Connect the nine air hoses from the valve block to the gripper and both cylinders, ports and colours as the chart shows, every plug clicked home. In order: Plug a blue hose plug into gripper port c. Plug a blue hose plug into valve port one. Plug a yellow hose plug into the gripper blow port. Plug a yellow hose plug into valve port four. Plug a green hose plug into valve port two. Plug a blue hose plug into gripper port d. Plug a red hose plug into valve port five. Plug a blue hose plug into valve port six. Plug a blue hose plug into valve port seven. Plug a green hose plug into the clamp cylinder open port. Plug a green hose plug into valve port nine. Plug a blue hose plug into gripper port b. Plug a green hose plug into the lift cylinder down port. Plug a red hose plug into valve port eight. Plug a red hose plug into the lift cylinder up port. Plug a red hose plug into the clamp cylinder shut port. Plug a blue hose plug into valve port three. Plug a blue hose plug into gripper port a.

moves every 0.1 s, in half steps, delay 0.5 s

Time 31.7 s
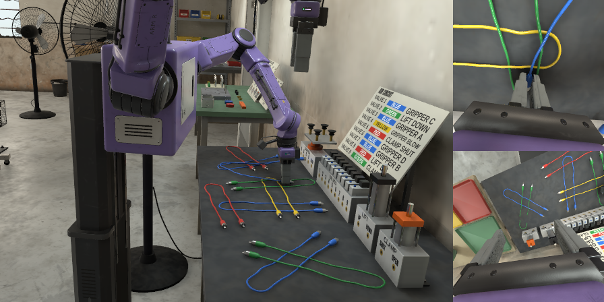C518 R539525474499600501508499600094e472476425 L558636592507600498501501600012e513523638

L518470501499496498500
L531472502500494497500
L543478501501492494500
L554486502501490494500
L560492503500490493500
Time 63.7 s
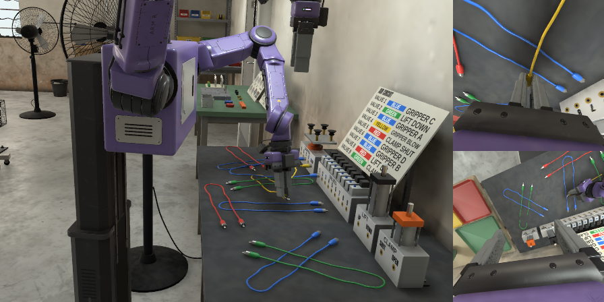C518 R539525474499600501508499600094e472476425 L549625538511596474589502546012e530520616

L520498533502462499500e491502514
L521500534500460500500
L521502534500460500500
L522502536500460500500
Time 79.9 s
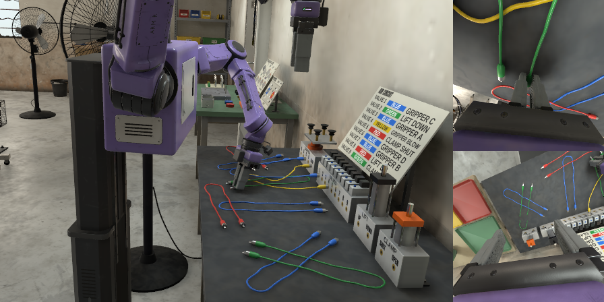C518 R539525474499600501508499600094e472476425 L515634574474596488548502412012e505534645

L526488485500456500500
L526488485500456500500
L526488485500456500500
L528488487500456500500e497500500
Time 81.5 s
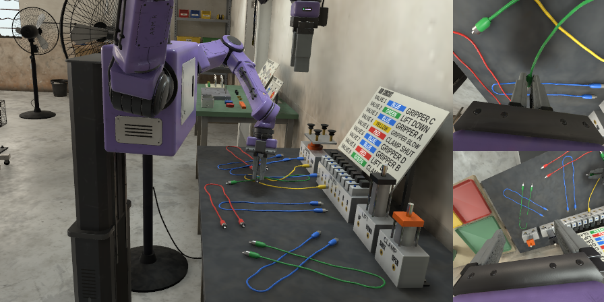C518 R539525474499600501508499600094e472476425 L531624565494596473599502484012e503530646

L529496506500456500500
L529496506500456500500e502500499
L530496507500456500500
L530496507500456500500
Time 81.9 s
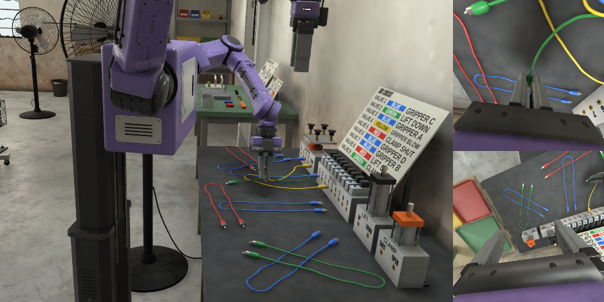C518 R539525475499600501508499600094e472476425 L536623565500596472600502507012e503530646

L530496507500456500500
L530496507500456500500
L530496507500458500500
L530494507500458500500
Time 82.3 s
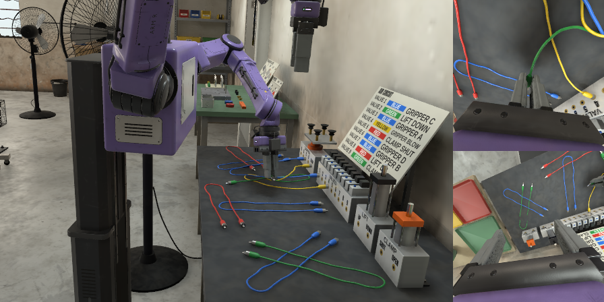C518 R539525474499600501508499600094e472476425 L542622566508596474593502536012e503529646

L530494507500456500500
L532496509502456499500e514496492
L532498513502456499500
L535500516500456500500
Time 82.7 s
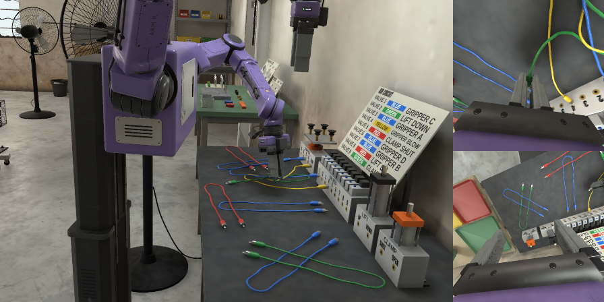C518 R539525475499600501508499600094e471477425 L547622567515596477580502559012e505528645

L538502524500456500500
L543504531500456500500
L545506534500456500500
L546506535500456500500
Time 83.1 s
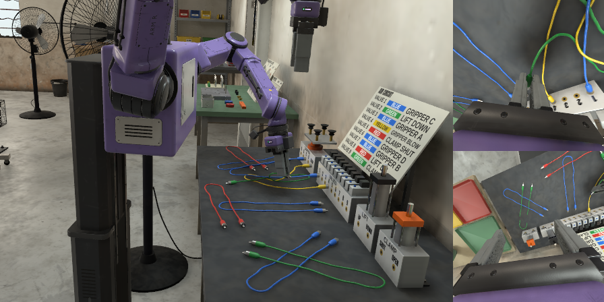C518 R539525475499600501508499600094e471477425 L553621569520596482562502578012e507527643

L548508537502456499500
L548508537500456497500
L548510537500458497500e514504489
L546512535500462500500
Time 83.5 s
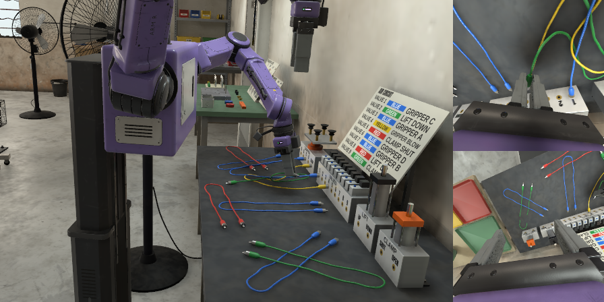C518 R539525474499600501508499600094e472476425 L559621572524596488540502592012e509526642

L541518532500468500500
L536526525500476500500
L529528518
L518526511500494500500
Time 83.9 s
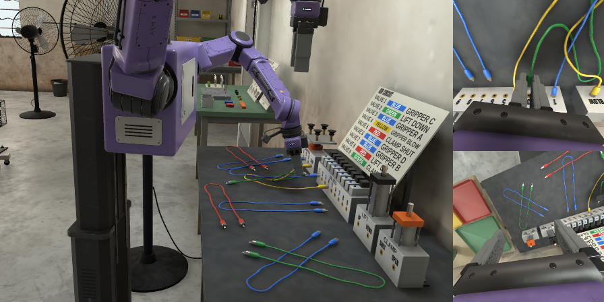C518 R539525475499600501508499600094e472476425 L568622578527596495515501599012e512525639

L510516507
hold
hold
hold
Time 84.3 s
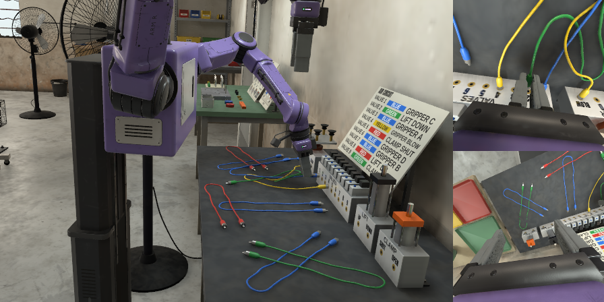C518 R539525475499600501508499600094e471477425 L576625584528596500494502600012e515526637

hold
hold
L502500499
L503500498
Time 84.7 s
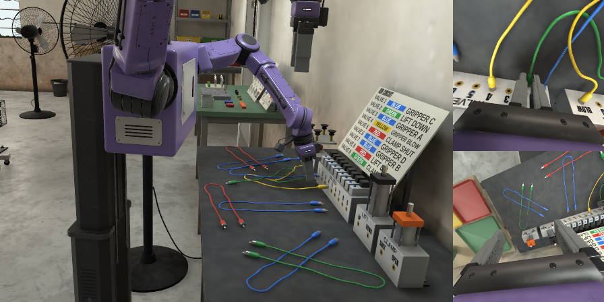C518 R539525474499600501508499600094e471477425 L578629585527596501491502600012e517527636

L506500498
L509500498
L510500497
L510500497
L510500500
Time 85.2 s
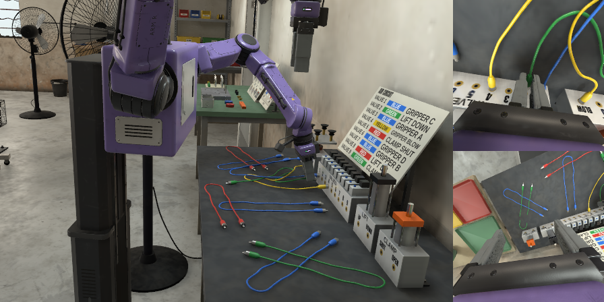C518 R539525474499600501508499600094e472477425 L578629585527596501491502600012e517527636

L508500501
L506500501
L506500501
hold
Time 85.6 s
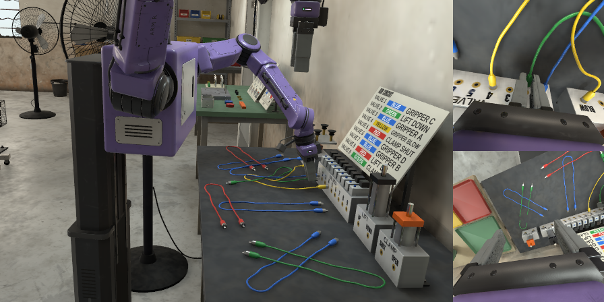C518 R539525474499600501508499600094e471477425 L580629585528596501491502600012e518527635

L507500500
hold
L507500500
L507500500
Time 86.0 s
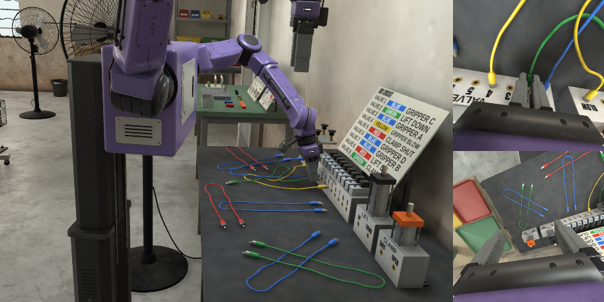C518 R539525475499600501508499600094e471477425 L581629585527596501491502600011e519527634

L510500500
hold
L510500500
L511500502
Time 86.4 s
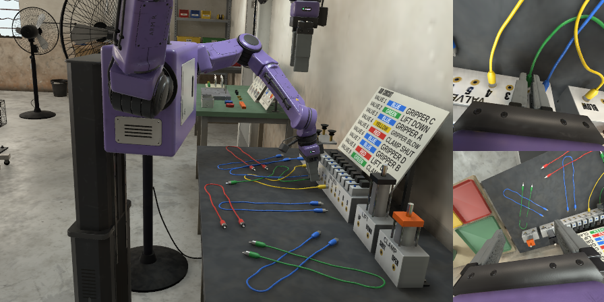C518 R539525475499600501508499600094e472477425 L582629585527596501491501600012e519527633

L513500500
L513500500
L516500501
L516500501
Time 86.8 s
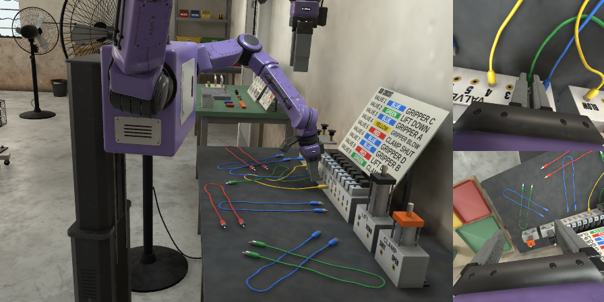C518 R539525475499600501508499600094e472477425 L582629585527596501491501600012e519527633

L517500500
L516500501
L516500501
hold
